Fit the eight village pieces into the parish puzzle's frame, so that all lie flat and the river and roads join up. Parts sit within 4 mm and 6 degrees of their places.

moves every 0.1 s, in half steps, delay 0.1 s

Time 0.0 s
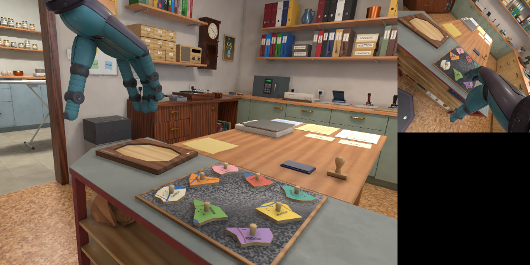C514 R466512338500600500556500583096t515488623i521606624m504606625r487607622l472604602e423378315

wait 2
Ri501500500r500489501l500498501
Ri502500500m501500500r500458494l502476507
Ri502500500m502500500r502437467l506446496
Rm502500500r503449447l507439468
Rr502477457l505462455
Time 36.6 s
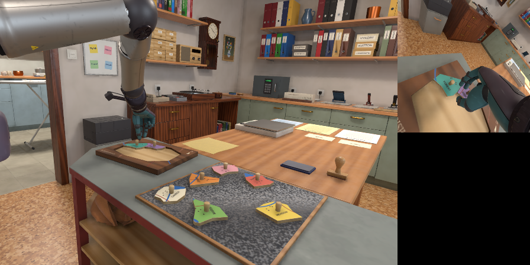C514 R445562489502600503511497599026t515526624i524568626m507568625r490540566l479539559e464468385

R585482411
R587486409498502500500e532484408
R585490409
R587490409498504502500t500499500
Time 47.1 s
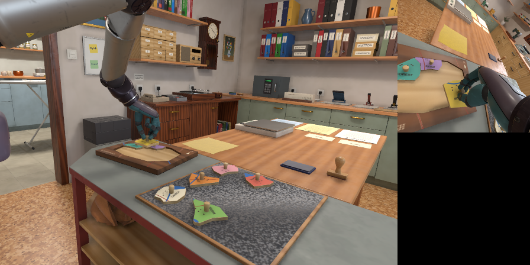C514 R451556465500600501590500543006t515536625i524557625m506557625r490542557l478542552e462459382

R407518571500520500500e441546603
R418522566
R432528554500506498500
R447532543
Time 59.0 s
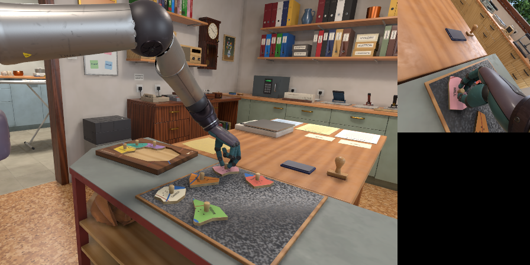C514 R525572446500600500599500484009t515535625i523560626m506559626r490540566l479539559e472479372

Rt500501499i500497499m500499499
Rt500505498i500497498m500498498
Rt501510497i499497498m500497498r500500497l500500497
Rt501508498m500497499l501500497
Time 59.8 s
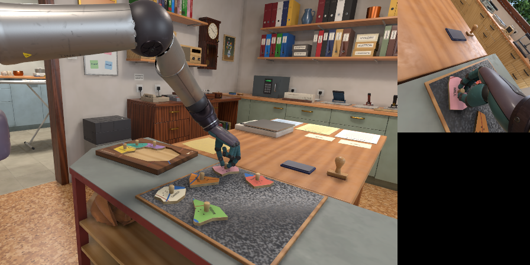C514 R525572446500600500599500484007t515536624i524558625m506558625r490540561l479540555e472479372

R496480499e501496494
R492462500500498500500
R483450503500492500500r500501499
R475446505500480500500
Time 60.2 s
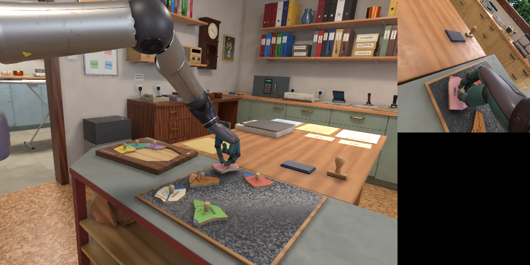C514 R524568446500600500599500485007t515536625i524558625m506558625r490541560l479540554e472478371

R464450507500470500500
R457462510500462500500e500464467
R453470511500458500500
R450478515500456500500
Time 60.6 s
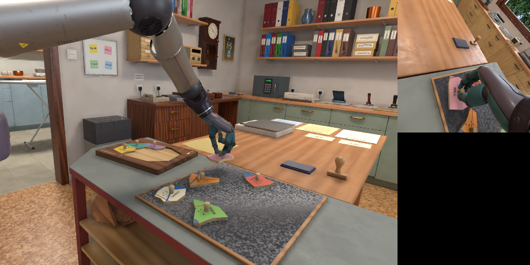C514 R519560447500600500600500502007t515536625i524558625m506558625r490542560l479540554e472470367

R450480515500454500500
R446484516500454500500e501482472
R446484514500454500500
R444486516500456500500
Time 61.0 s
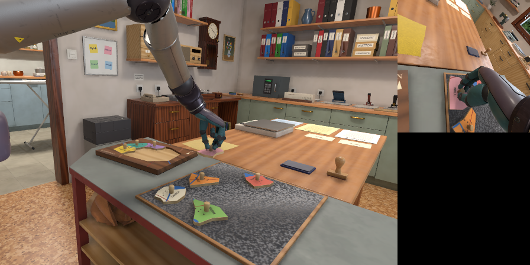C514 R510557450500600500596500529007t515536625i524558625m506558625r490542560l479540554e472466362

R446488514500456500500
R446488514502454500500
R447490512502454500500e503496474
R445492512502456500500
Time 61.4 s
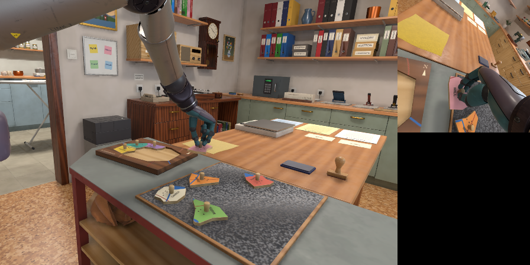C514 R501555453500600500585500553007t515536625i524558625m506558625r490542560l479540554e472463358

R444494516500456500500
R444494516500456500500
R446494516500454500500
R444496514500454502500e502506488
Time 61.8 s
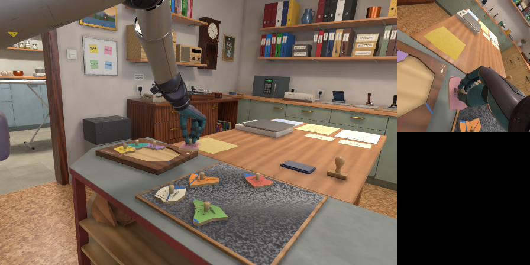C514 R492555455501600500568500574007t515536625i524558625m506558625r490542560l479540554e472462355

R444498514500454500500
R442500513500456500500
R442498515502456500500
R444498516500456502500
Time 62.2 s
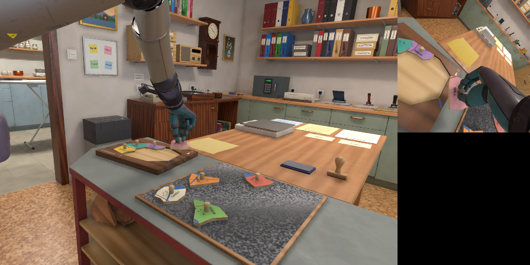C514 R482554458501600500546500589007t515536625i524558625m506558625r490542560l479540554e472462353

R444498516500454502500
R444500516500454500500e511532496
R444500516502454500500
R444502516502454500500
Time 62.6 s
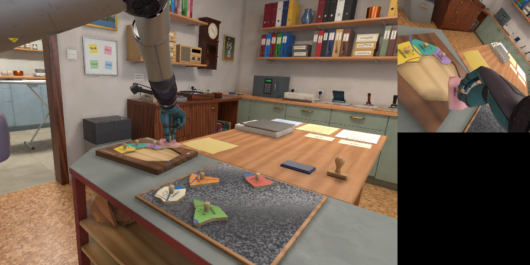C514 R473554461500600500520500598007t515536625i524558625m506558625r490542560l479540554e473465353

R444504516500454500500
R444506516500454500500
R444504514500456500500t501506498m500499500
R444506514500456500500e510560510
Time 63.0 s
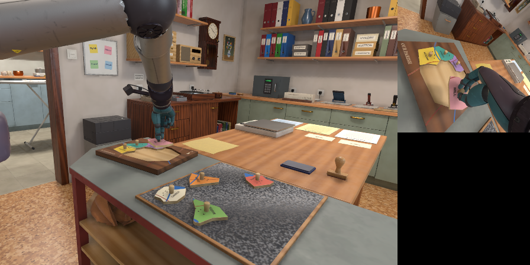C514 R464555464500600500493500600007t515536625i524558625m506558625r490542560l479540554e475473353

R444506514500456500500
R446510514500456500500
R448512514500458500500
R448514514500462502500
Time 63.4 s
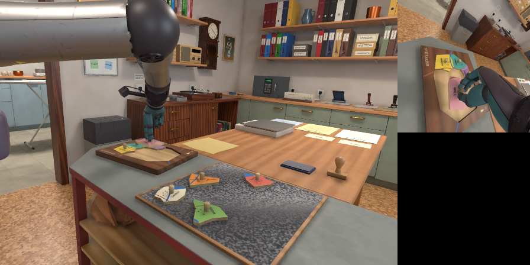C514 R453557467501600500465500594007t515537624i524559625m506558625r490542560l479540554e476484357

R448518514500468502500
R451526513500480500500
R455534510500490500500
R466536508e496522520
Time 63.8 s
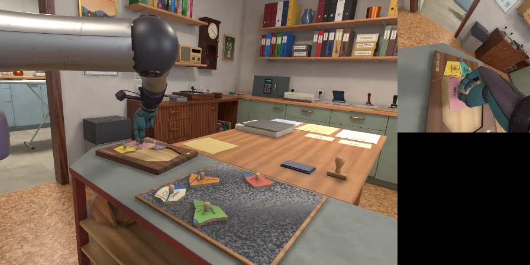C514 R445562469500600499452501588007t515537624i524559625m506558625r490542560l479540554e476488362

R477536504
R487530502
R494520499
R498510500
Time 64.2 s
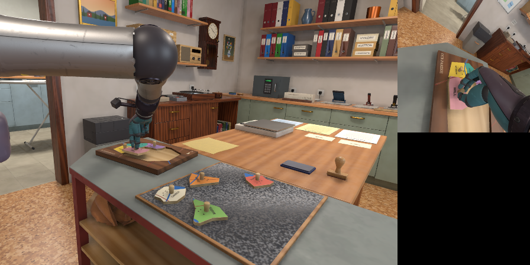C514 R442567470500600499451500587007t515537624i524559625m506558625r490542560l479540554e475492364

hold
hold
hold
R500498498502500498500
hold
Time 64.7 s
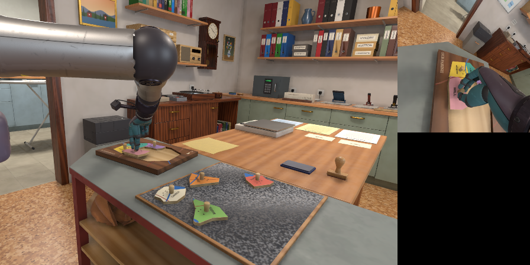C514 R442568470500600500451500587007t515537624i524559625m506558625r490542560l479540554e475492364

R502502498504498499500
R500504498504498499500
R500506498504498499500
R498506498
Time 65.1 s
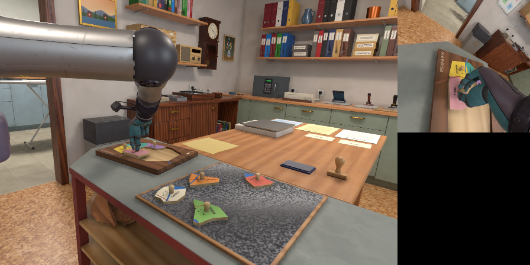C514 R443568470501600502451499587007t515537624i524559625m506558625r490542560l479540554e475493363

R498506498
R498504498
R498502498
hold
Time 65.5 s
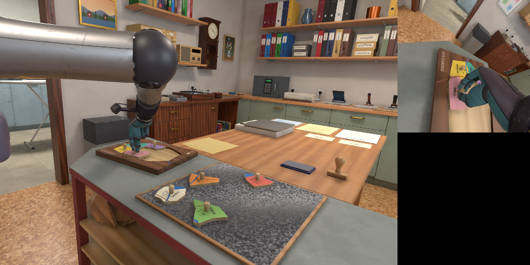C514 R443569470501600503450498587007t515537624i524559625m506558625r490542560l479540554e475493363

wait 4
R496500497
R494500497
R494502497
R496504497
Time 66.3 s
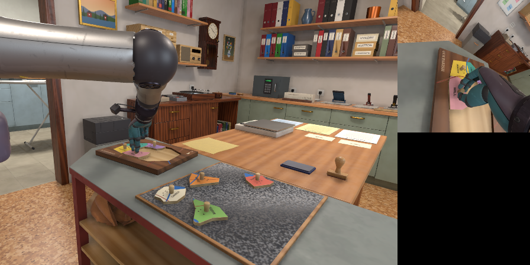C514 R442570470501600503450498587007t515537624i524559625m506558625r490542560l479540554e475493363

R498504500
hold
hold
R498500498502500500500
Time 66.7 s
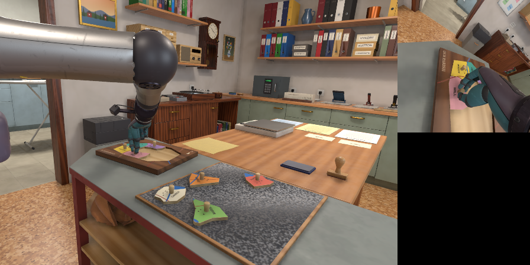C514 R442570470501600503450498587007t515537624i524559625m506559625r490542560l479540554e475493363

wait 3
Rt500503499i500498499
Rt500499500i500499500m500499500
Rt500498500i500502500m500502500
Rt500496500i500504500m500505500
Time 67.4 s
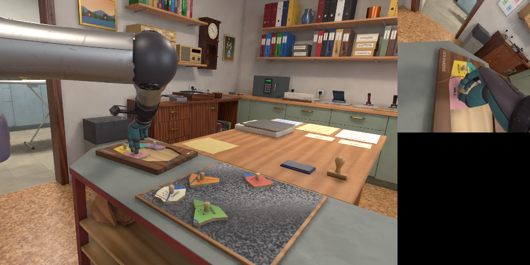C514 R442571470501600503450497587008t515536624i524559626m506559626r490542560l479540554e475494363

Ri500504500
Rt500497500
R500498500t500498500r500500502l500500502
Rr499500503l500500503
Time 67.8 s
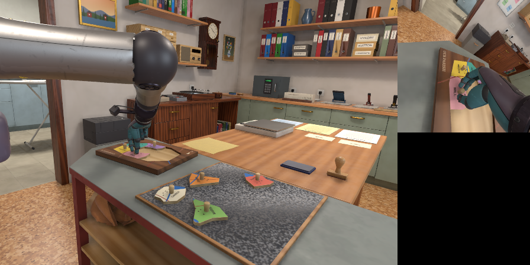C514 R442571469501600503450498587016t515532624i524563626m506563626r490542560l479540554e475494363

Rt500494500i500504500m500504500r499500503
Rr500500502
Rr500500502l500500502
Rr500500502
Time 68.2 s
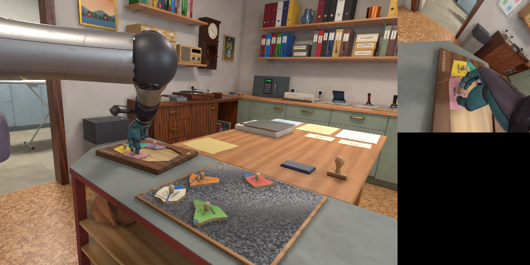C514 R442571470501600503450498587025t515527624i524567626m506567626r490541563l479540557e475494363

hold
Rr500499501l500499501
Rr500499501
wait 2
R498490498r500500501
R501480496
R505466487
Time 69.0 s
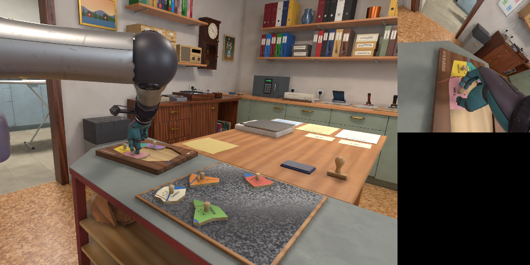C514 R442570470501600503450498587026t515526624i524567626m506567626r490540566l478539559e475494363

R513456474e506480471
R526452452
R536452430498502500500i499501500e511484425
R548462411
